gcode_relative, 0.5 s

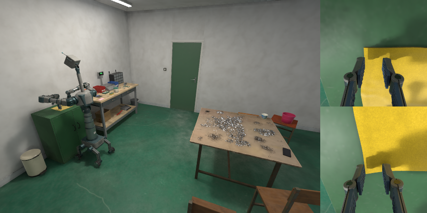R 462 -94 938, 0 0 -100, 100 -4 0, 30. L 470 109 942, 0 -1 -100, 100 -1 0, 30. Base. Camera -1896 1628 1958, 33 -86 -39, -93 -36 1

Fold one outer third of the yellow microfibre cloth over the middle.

T1 G91 G1 X1.1 Y1.1 Z-15.8 A0.1 B-0.2 C0.2 S29.6
T2 G91 G1 X0.6 Y0.8 Z-22.4
